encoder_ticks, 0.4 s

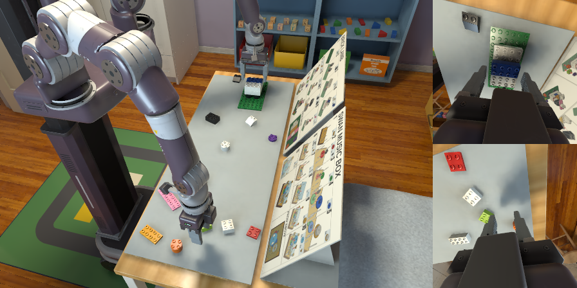R joints 21 51 37 77 0 14 -16, 422 -324 84, 0 0 -100, -9 -100 0, 40. L joints 29 54 31 76 0 20 60, 422 391 95, 0 0 -100, 100 0 0, 78. Torso joints 821. Base. Camera 639 -757 873, -24 67 -70, 96 27 -6
2283,2623,2473,2929,2048,2211,1871,40,2380,2657,2403,2908,2052,2271,2735,78,821,0,0,2048

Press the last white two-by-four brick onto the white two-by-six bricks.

2283,2624,2473,2929,2047,2211,1872,40,2228,2531,2469,3051,2051,2194,2693,78,821,0,0,2048
